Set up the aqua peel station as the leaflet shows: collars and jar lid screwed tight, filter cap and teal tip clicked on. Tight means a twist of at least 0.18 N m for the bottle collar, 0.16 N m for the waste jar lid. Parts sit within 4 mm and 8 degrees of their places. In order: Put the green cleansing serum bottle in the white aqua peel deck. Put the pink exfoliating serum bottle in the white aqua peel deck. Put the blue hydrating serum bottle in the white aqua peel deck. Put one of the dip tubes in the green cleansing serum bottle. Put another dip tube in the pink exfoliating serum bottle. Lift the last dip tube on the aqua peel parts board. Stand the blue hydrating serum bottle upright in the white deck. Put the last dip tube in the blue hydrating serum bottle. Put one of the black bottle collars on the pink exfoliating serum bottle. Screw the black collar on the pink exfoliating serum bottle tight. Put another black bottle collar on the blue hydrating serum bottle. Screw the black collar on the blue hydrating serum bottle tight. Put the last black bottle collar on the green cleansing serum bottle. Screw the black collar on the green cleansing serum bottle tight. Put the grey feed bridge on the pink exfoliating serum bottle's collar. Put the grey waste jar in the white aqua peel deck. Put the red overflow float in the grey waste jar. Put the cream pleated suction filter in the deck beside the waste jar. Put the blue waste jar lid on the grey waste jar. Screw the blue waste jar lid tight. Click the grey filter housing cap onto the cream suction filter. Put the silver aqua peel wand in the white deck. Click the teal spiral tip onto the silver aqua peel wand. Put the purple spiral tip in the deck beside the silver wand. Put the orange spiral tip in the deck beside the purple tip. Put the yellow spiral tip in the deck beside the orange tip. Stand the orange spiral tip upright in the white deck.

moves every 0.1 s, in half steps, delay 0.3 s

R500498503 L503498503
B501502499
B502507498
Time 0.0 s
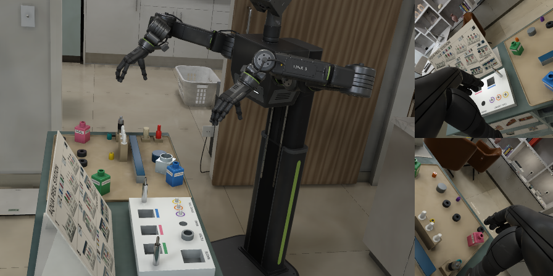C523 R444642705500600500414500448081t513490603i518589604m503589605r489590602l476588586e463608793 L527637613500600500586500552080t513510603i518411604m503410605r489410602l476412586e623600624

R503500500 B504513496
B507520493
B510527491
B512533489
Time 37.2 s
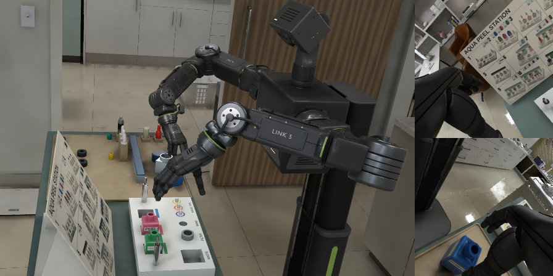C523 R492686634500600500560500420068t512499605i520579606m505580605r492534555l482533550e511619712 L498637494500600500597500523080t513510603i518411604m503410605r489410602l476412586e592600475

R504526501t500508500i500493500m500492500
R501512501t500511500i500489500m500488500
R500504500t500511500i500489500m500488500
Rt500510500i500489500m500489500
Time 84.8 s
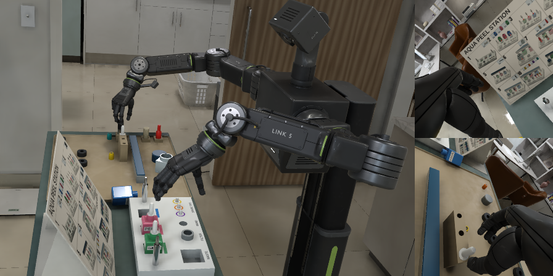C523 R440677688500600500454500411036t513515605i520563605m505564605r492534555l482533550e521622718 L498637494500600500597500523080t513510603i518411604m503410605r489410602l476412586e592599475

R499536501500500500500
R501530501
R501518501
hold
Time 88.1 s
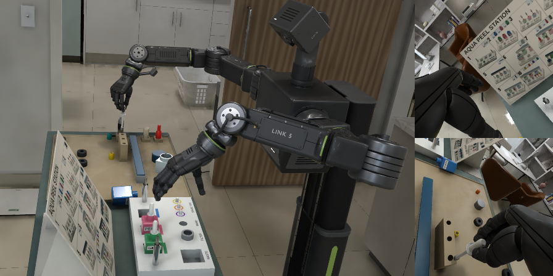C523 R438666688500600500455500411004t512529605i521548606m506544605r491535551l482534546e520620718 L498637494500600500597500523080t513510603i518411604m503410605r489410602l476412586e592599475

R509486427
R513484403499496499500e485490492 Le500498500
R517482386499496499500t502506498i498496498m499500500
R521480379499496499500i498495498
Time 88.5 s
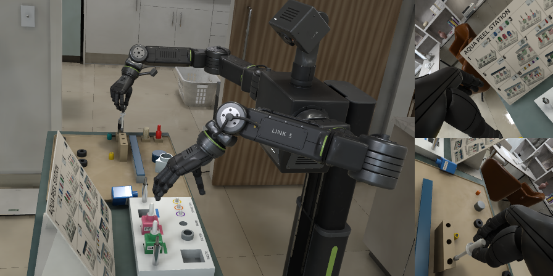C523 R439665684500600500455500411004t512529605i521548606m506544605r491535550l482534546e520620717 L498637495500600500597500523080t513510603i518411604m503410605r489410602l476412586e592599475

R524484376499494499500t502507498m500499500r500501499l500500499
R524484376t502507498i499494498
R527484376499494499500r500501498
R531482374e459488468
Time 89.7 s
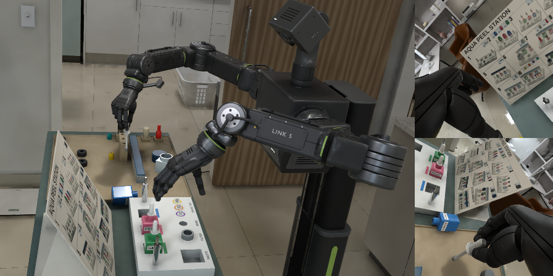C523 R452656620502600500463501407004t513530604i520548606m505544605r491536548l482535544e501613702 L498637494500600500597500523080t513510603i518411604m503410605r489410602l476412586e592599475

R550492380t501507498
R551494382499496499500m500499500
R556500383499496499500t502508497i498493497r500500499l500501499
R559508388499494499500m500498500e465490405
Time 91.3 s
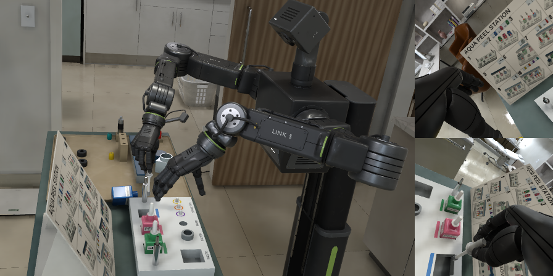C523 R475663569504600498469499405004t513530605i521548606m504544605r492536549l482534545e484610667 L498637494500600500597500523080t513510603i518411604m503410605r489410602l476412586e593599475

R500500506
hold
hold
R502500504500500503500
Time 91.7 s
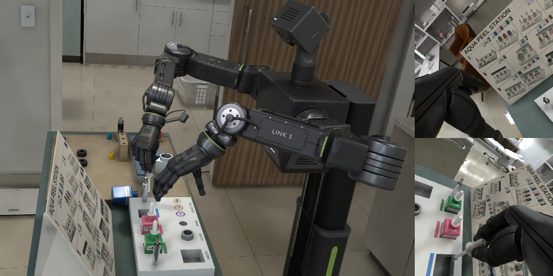C523 R474663569504600498469499405004t513530605i521548606m506544605r492536549l482534545e484610667 L498637494500600500597500523080t513510603i518411604m503410605r489410602l476412586e593599475

R503502506499500504500
R505504507497500506500
R505506507496500507500
R505510507
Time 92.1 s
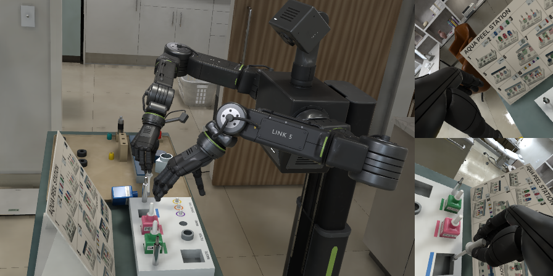C523 R474663570503600498469499405004t513530605i521548606m506544605r492536549l482534545e484610667 L498637494500600500597500523080t513510603i518411604m503410605r489410602l476412586e593599475

R503510506
R503510503
R501510501
R501510501
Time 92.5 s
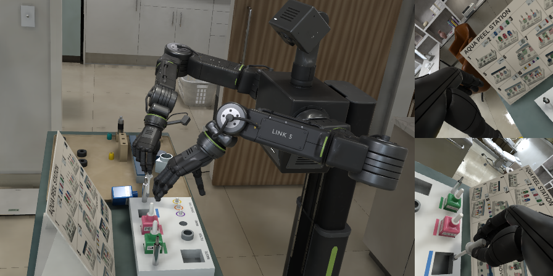C523 R475665570500600496469496405004t513530605i521548606m506544605r492536549l482534545e485611669 L498637494500600500597500523080t513510603i518411604m503410605r489410602l476412586e593599475

R500508503
R502508504
R502506504
R500504503
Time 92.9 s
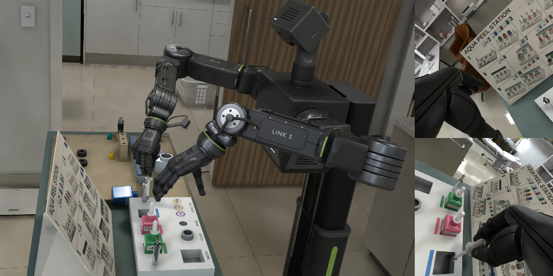C523 R475666570500600496469496405004t513530605i521548606m506544605r492536549l482534545e484612668 L498637494500600500597500523080t513510603i518411604m503410605r489410602l476412586e593599475

R500502503
hold
hold
hold
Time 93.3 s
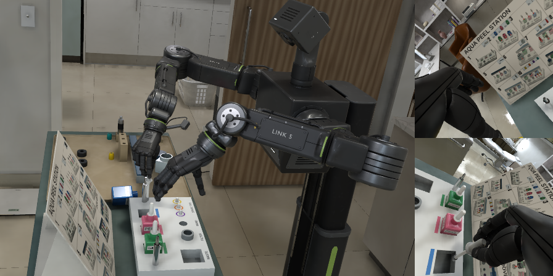C523 R474667570500600496469496405004t513530605i521548606m506544605r492536549l482534545e484613669 L498637494500600500597500523080t513510603i518411604m503410605r489410602l476412586e593599475

R503510503
R503522503
R503536503
R503544503
R503550503
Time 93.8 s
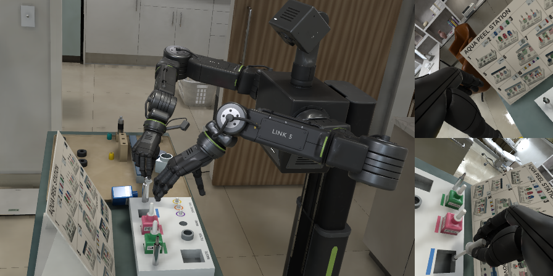C523 R475669570500600496469497405004t513530605i521548606m506544605r492536549l482534545e484614668 L498637494500600500597500523080t513510603i518411604m503410605r489410602l476412586e593599475

R504548504
R506540503
R504528501e498512493
R503516503
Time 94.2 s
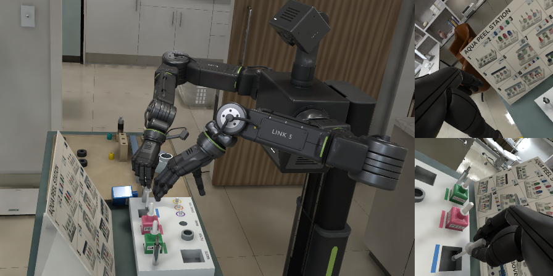C523 R475678570500600496469497405004t513530605i521548606m506544605r492536549l482534545e484619668 L498637494500600500597500523080t513510603i518411604m503410605r489410602l476412586e593599475

hold
hold
hold
R500482503
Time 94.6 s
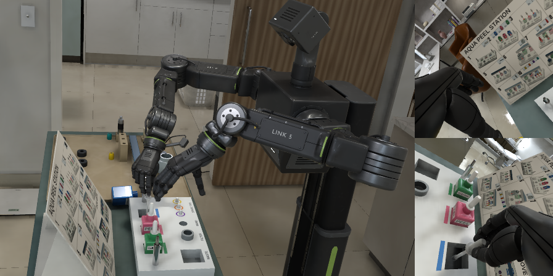C523 R475682570500600496469496405004t513530605i521548606m506544605r492536549l482534545e484620667 L498637494500600500597500523080t513510603i518411604m503410605r489410602l476412586e593599475

R500464503
R496448504
R492440509
R473444527
R454454547
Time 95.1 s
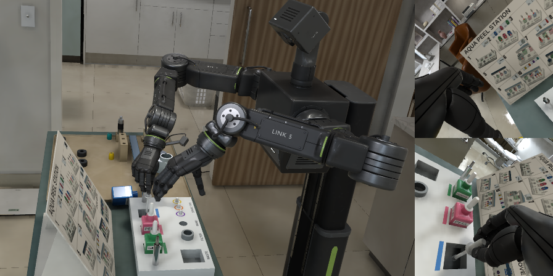C523 R475678571500600496469496405004t513530605i521548606m506544605r492536549l482534545e484618668 L498637494500600500597500523080t513510603i518411604m503410605r489410602l476412586e593599475

R438466571
R430472588499500499500e523492564
R427478601
R430484607
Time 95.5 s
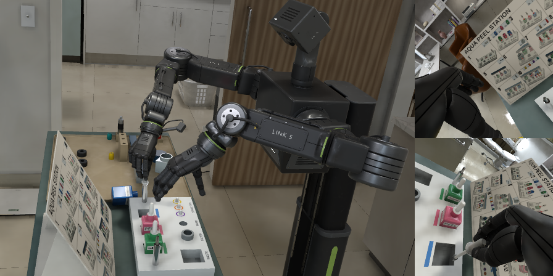C523 R469669576500600496469496405004t513530605i521548606m506544605r492536549l482534545e486614675 L498637494500600500597500523080t513510603i518411604m503410605r489410602l476412586e593599475

R434488611i498494497
R437492610t501507498i498493497
R443490613500500500500i498494498
R447488617e535508554
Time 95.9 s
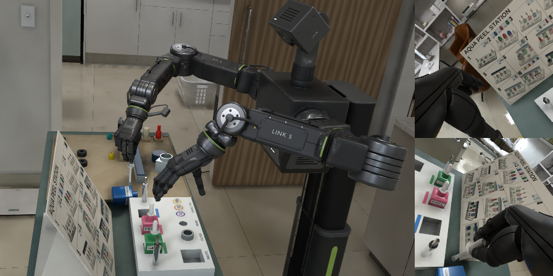C523 R456666593500600495469496405004t513530605i521548606m506544605r492536549l482534545e491615687 L498637494500600500597500523080t513510603i518411604m503410605r489410602l476412586e593600475

R455484621e538506553
R462484622500500500500i499493498e536502546
R469488626t501508497i499493497r500500499
R475490629499500499500l501501499
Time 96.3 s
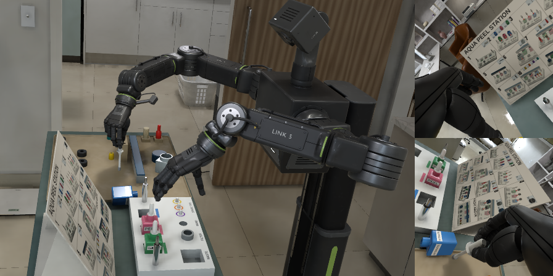C523 R446664613501600495469496405004t513530605i520549606m506544605r492536549l482534545e498617697 L498637494500600500597500523080t513510603i518411604m503410605r489410602l476412586e593599475

R475492631
R478496631t501508498
R485500630
R493500626e534502528
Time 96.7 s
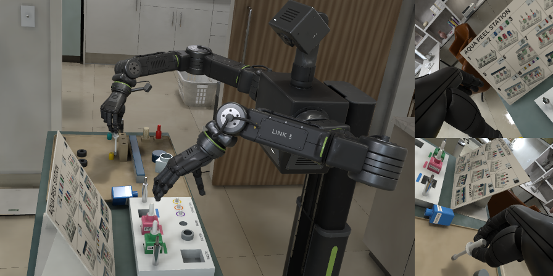C523 R440662635501600494469495405004t513530604i520548605m506544605r492536549l482535544e505619706 L498637494500600500597500523080t513510603i518411604m503410605r489410602l476412586e593600475

R501504623e532500527
R507508620500500500500e531500525
R512514608
R513518593
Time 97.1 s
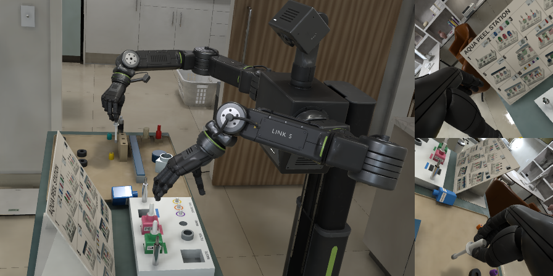C523 R437662657501600494469494405004t513530605i520548605m506544605r492536549l482535544e511620712 L498637494500600500597500523080t513510603i518411604m503410605r489410602l476412586e593600475

R511524562
R510524534t501507498
R508518512t501506498i499495498
Rr500500501l500499501
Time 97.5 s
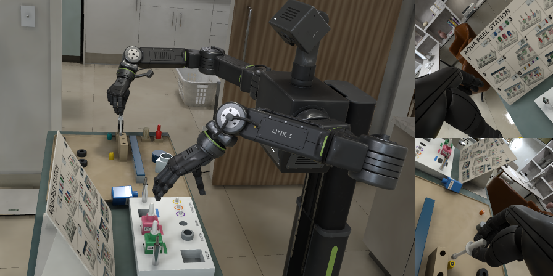C523 R439664676501600493469494405004t513530605i520548605m506544605r492536549l482535544e516621715 L498637494500600500597500523080t513510603i518411604m503410605r489410602l476412586e592599475

hold
hold
hold
hold
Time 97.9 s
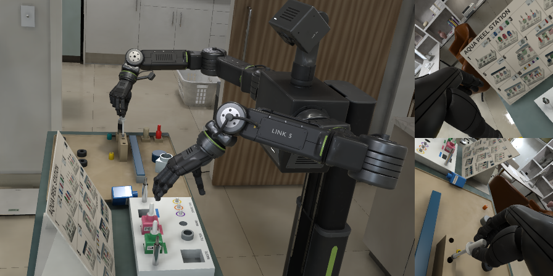C523 R440667679501600493469494405004t513530604i520548605m506544605r492535549l482534544e517621716 L498637494500600500597500523080t513510603i518411604m503410605r489410602l476412586e592599475

R501498499
R501498496
hold
R503498497
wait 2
R507500501501500501500
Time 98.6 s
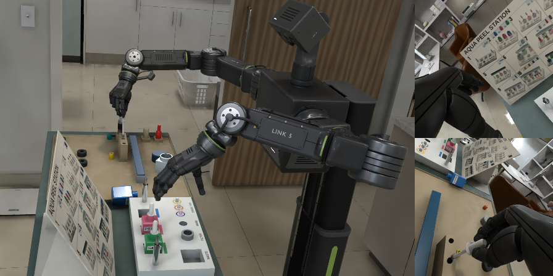C523 R440667678501600494469494405004t513530604i520548605m506544605r492535549l482534545e517621715 L498637494500600500597500523080t513510603i518411604m503410605r489410602l476412586e592599475

R510502501504500504500
R511504502507500507500
R511504502507500507500
hold
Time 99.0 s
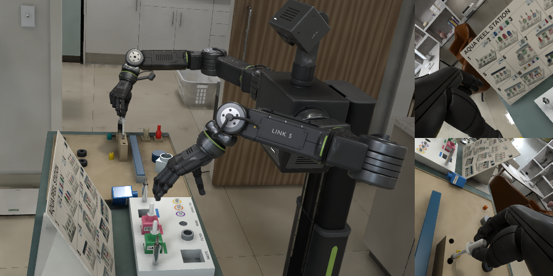C523 R440668678500600495469495405004t513530604i520548605m506544605r492535549l482534545e517621716 L498637494500600500597500523080t513510603i518411604m503410605r489410602l476412586e592599475

hold
R503500500
hold
hold
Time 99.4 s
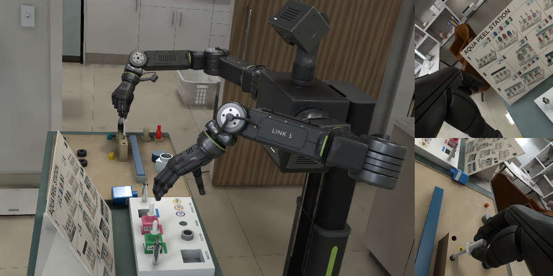C523 R441668679497600498469497405004t513530604i520548605m506544605r492535549l482534545e519621717 L498637494500600500597500523080t513510603i518411604m503410605r489410602l476412586e592599475

R503498500501500501500
R500498500
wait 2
R503502500
R503506500
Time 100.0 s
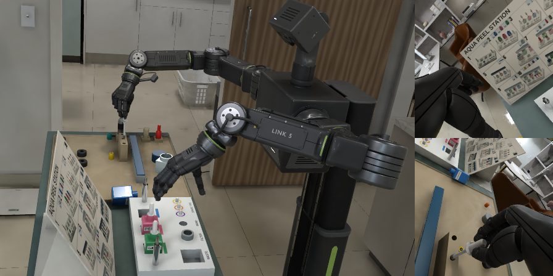C523 R441668679497600498469498405004t513530604i520548605m506544605r492535549l482534545e519621717 L498637494500600500597500523080t513510603i518411604m503410605r489410602l476412586e592599475

R503508500
R503510500
R503510500t502506499
R503510500
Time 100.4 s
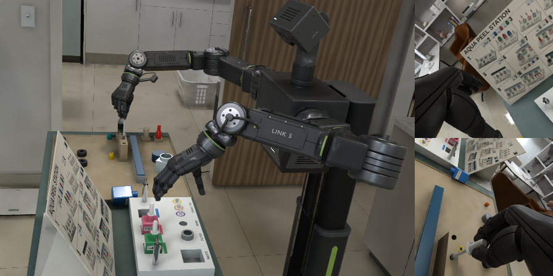C523 R441669679497600499469498405004t513530604i520548605m506544605r492535549l482534545e519621717 L498637494500600500597500523080t513510603i518411604m503410605r489410602l476412586e592599475

R501508501
R501508501
hold
hold
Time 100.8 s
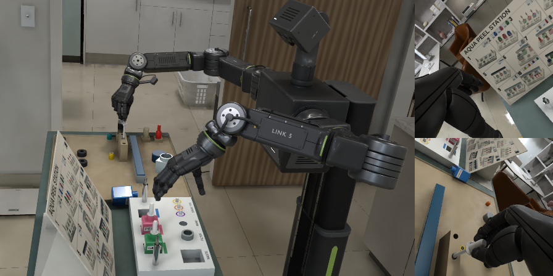C523 R441671679497600499469498405004t513529605i520548605m506544605r492535549l482534545e519622717 L498637494500600500597500523080t513510603i518411604m503410605r489410602l476412586e592599475

hold
hold
R501508499
R501520499
R500536497501500501500
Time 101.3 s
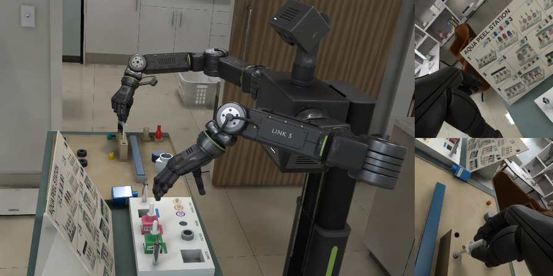C523 R441672679497600499469498405004t513529605i520548605m506544605r492535549l482534545e519622717 L498637494500600500597500523080t513510603i518411604m503410605r489410602l476412586e592599475

R497544497
R500548497503500500500
R501546499
R503536497
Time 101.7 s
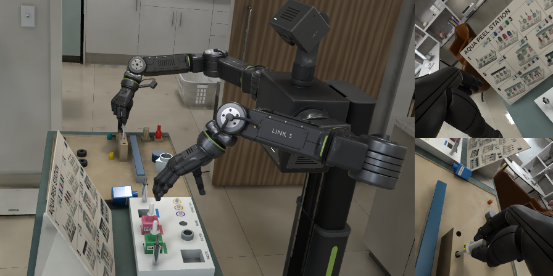C523 R441676678497600499469498405004t513529605i520548605m506544605r492535549l482534545e518623716 L498637494500600500597500523080t513510603i518411604m503410605r489410602l476412586e592599475

R501526499
R501514499
Rt501507498
hold
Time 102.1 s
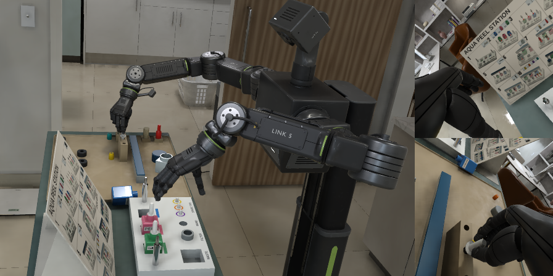C523 R440684678497600500469499405004t513529605i520548605m506544605r492535549l482534545e517625715 L498637494500600500597500523080t513510603i518411604m503410605r489410602l476412586e592599475

hold
R503498500t501506498i499496499
Rt500502500i500499500
Rt500499500i500501500m500501500
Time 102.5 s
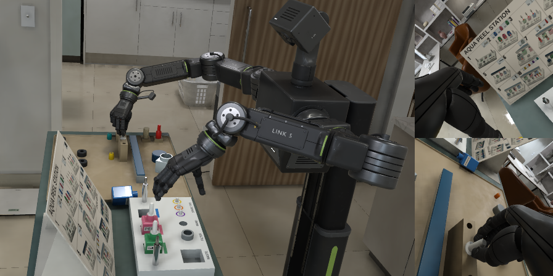C523 R441686678497600500469499405004t513529605i520548605m506544605r492535549l482534545e517625715 L498637494500600500597500523080t513510603i518411604m503410605r489410602l476412586e592599475

R503494500t500499500m500502500
R504480501t500498500i500502500m500503500
R506462503t500501500i500499500m500499500
R506450500503500500500t500498500i500502500m500502500
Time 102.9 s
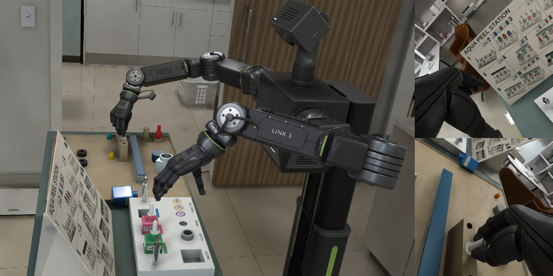C523 R441685678497600500469499405006t513528605i521549605m506544605r492535549l482534545e517625715 L498637494500600500597500523080t513510603i518411604m503410605r489410602l476412586e592599475

R505446488504496498500t500493500i500508500m500511500r500499502l500500501
R507458457506492497500t500488499i500514500m500517500r500498503l500499503e485484492
R511474423508486497500t500484499i499517500m500519500l500499503e469484483
R514492393513480495500t500483500i499518500m500518500r500499503l500499503
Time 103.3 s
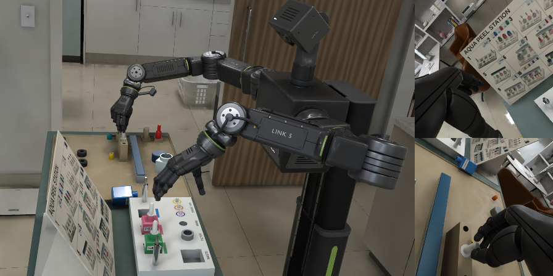C523 R441679678497600501469500405009t513527605i521551605m506546605r492535550l482534545e518623716 L498637494500600500597500523080t513510603i518411604m503410605r489410602l476412586e593599475

R516504376515478495500t500487500i499513500m500514500
R518512368515476495500r500500502
R518516368515476495500t500509500i500497500m500495500r500500502l501500501
R520516372515476495500t500513500i500490500m500488500
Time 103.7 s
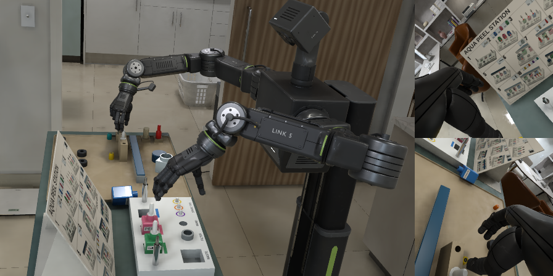C523 R442675665499600507478506403050t513508605i520572606m506570606r492533553l482533549e512621712 L498637494500600500597500523080t513510603i518411604m503410605r489410602l476412586e592599475

R521516373517476496500i500489500m500488500e432494427
R524518373515476498500t500503500i500489500m500494500e435490419
R525520371515476498500t500503500i500495500m500495500
R527522373517478499500t500503500i500495500
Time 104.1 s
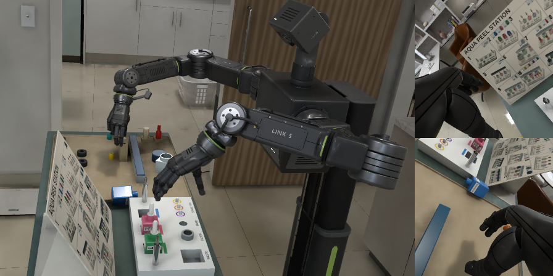C523 R445678642501599517493517402040t513514605i520568606m506566606r492533556l482532550e500621701 L498637494500600500597500523080t513510603i518411604m503410605r489410602l476412586e593599475

R528526374516476501500t500501499m500498499
R527528376516476501500t500506499i500495499m499496499r500501498l500501499
R526530377516476501500t500502500i500499500m500499500r500501500l500501500e456508379
R523528383514478502500l500500501e466506380
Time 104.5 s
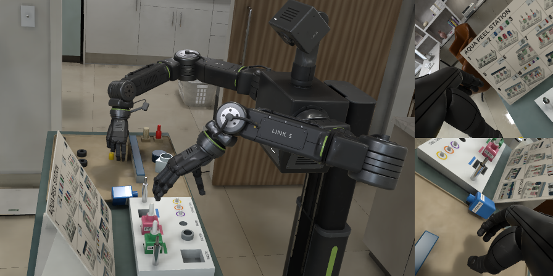C523 R449682620499596527507527404029t513518605i520560606m506559606r492533556l482532550e490621685 L498637494500600500597500523080t513510603i518411604m503410605r489410602l476412586e593599475

R519522393513480504500r500500501e475506382
R515516419509486502500m500501500e486506409
R510514444506490503500
R506508473
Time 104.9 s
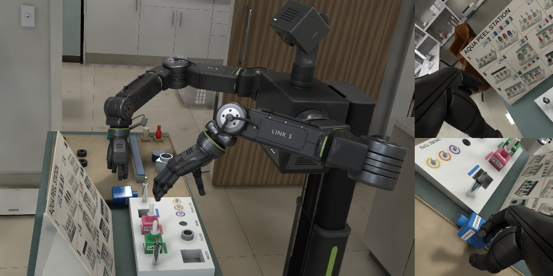C523 R453687598494593536520537409025t513520605i520558606m506558605r492534555l482533550e483622664 L498637494500600500597500523080t513510603i518411604m503410605r489410602l476412586e593599475

R504504490
R503500500500498500500
R501500501
R501500501500500500500
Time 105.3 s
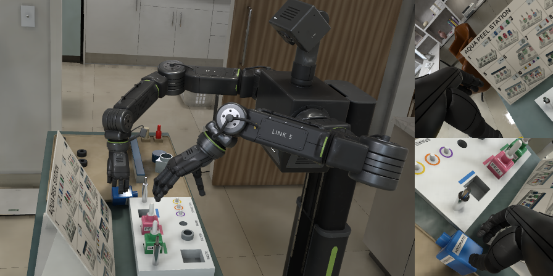C523 R454689589491591539525540412025t513520605i520558606m506559605r492534556l482533550e482623656 L498637494500600500597500523080t513510603i518411604m503410605r489410602l476412586e593599475

R500500503
R497508506504500501500
R495518512506498503500
R492524512509498502500
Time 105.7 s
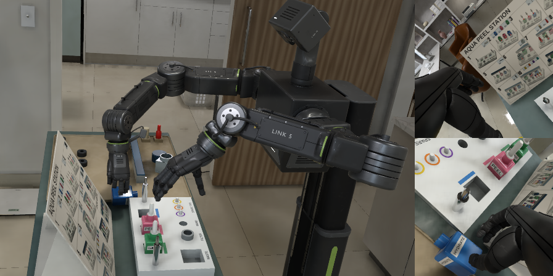C523 R454690588491591540526540412026t513520605i520558606m506559605r492534556l482533550e482623655 L498637494500600500597500523080t513510603i518411604m503410605r489410602l476412586e593599475

R491524513509498502500
R491524513
R494526516504498501500
R495528517
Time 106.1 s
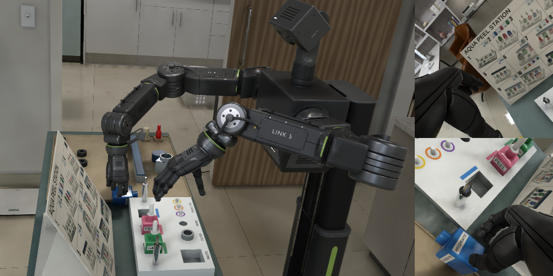C523 R453693590490590543526544414026t513520605i520558606m506559605r492534556l482533550e482625653 L498637494500600500597500523080t513510603i518411604m503410605r489410602l476412586e593599475

R495536523i500501500
R494542527
R491546530t500499500i501506501m500504501
R491546530t500501500i501508501
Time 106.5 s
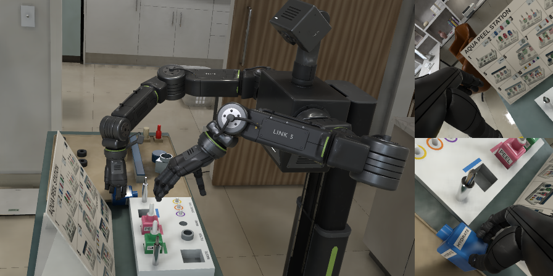C523 R452695590489589545526546415026t513519605i520557605m505558605r492534556l482533550e482626652 L499637493500600500597500524080t513510603i518411604m503410605r489410602l476412586e593599475

R493504507499500499500t500503500 B500500500
R492504506i501510502m500507502
Rt500503500i501510502m500507502
Ri501507502
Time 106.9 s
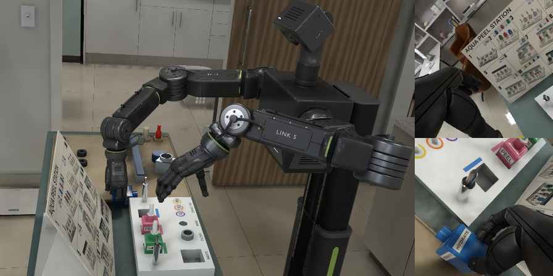C523 R452695590488588545526547415027t512516604i519555603m505556604r492534556l482533550e482626652 L500637493500600500597500524080t513510603i518411604m503410605r489410602l476412586e592598475

Ri500499500m500504502
Ri500495500
R500506506500500500500t497500500
R500502506
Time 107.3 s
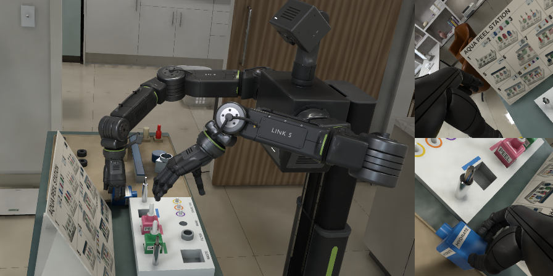C523 R451695590489589545526546415031t514520604i521566606m505560604r492534556l482533550e482626652 L498637494500600500597500523080t513510603i518411604m503410605r489410602l476412586e592599475

Rm500504503
R502500504i499499500
R503498503
R503498503t499499501
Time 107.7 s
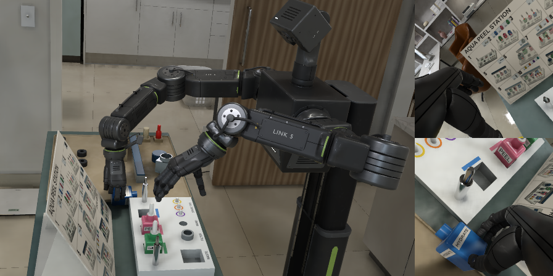C523 R451695590489589545526546415029t513519604i520561606m505560605r492534556l482533550e482626652 L498637494500600500597500524080t513510603i518411604m503410605r489410602l476412586e593599475

Rt500499501m500503501
Rt501499500m500502500
hold
R506494503t501494500i500505500m500504499
